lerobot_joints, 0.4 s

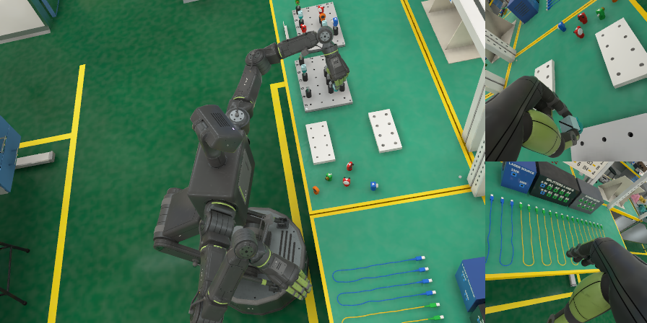R joints 144 81 -86 115 -88 115 -131, 317 -401 332, 0 0 -100, 94 -34 0, 96, tips 15 -12 123, 21 106 124, 4 106 125, -13 107 122, -28 104 102. L joints 79 86 -65 74 121 -90 -69, 395 517 126, 1 0 -100, -49 87 -1, 7, tips 15 -30 124, 16 -60 125, 7 -45 62, -10 -43 56, -22 -41 51. Torso joints 277. Camera 519 -871 1750, -24 51 -83, 97 15 -19
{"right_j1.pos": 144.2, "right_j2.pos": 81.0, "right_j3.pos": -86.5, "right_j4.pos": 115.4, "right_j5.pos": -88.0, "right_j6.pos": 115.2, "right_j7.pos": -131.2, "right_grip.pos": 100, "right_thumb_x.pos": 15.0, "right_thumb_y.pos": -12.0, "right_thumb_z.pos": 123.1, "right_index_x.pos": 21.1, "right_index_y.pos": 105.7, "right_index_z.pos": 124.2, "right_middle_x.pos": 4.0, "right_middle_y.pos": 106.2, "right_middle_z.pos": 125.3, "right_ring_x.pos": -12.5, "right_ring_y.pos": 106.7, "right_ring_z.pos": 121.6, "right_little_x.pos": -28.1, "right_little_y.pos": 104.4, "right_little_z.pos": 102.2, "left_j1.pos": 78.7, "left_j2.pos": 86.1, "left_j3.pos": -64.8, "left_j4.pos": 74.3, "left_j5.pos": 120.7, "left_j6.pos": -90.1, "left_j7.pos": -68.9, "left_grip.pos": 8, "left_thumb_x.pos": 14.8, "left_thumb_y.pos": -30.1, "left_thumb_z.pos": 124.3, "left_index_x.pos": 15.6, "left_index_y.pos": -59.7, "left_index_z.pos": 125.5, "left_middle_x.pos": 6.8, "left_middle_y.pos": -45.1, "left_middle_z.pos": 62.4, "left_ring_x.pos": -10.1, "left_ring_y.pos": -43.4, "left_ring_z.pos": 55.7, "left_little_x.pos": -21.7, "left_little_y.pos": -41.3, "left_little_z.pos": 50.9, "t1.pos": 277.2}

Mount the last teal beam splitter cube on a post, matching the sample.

{"right_j1.pos": 144.0, "right_j2.pos": 81.4, "right_j3.pos": -86.6, "right_j4.pos": 115.9, "right_j5.pos": -88.1, "right_j6.pos": 114.9, "right_j7.pos": -131.1, "right_grip.pos": 100, "right_thumb_x.pos": 14.9, "right_thumb_y.pos": -11.9, "right_thumb_z.pos": 123.1, "right_index_x.pos": 21.1, "right_index_y.pos": 105.6, "right_index_z.pos": 124.2, "right_middle_x.pos": 3.9, "right_middle_y.pos": 106.2, "right_middle_z.pos": 125.3, "right_ring_x.pos": -12.6, "right_ring_y.pos": 106.7, "right_ring_z.pos": 121.6, "right_little_x.pos": -28.2, "right_little_y.pos": 104.3, "right_little_z.pos": 102.2, "left_j1.pos": 81.4, "left_j2.pos": 81.0, "left_j3.pos": -65.0, "left_j4.pos": 55.9, "left_j5.pos": 117.5, "left_j6.pos": -106.8, "left_j7.pos": -90.8, "left_grip.pos": 0, "left_thumb_x.pos": 16.5, "left_thumb_y.pos": -45.0, "left_thumb_z.pos": 120.1, "left_index_x.pos": 17.7, "left_index_y.pos": -45.9, "left_index_z.pos": 120.7, "left_middle_x.pos": 6.7, "left_middle_y.pos": -44.6, "left_middle_z.pos": 62.6, "left_ring_x.pos": -10.2, "left_ring_y.pos": -43.7, "left_ring_z.pos": 55.4, "left_little_x.pos": -21.3, "left_little_y.pos": -41.3, "left_little_z.pos": 50.9, "t1.pos": 280.2}
